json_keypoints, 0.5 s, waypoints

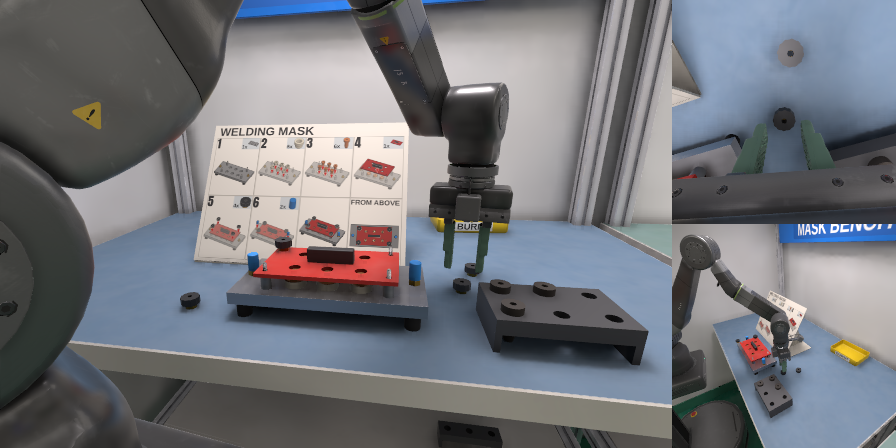R 535 -259 53, 0 0 -100, -12 -99 0, 35. Base. Camera -9 -212 265, 92 28 -28, 28 -96 -2
{"arm": {"points": [534.5, -258.7, 173.0, 537.9, -231.3, 53.0, 531.3, -285.8, 52.9]}, "base": [0.0, 0.0, 0.000]}

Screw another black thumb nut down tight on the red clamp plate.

{"arm": {"points": [534.1, -259.3, 136.0, 537.4, -231.9, 16.0, 530.9, -286.4, 15.9]}, "base": [-0.2, 0.2, 0.000]}
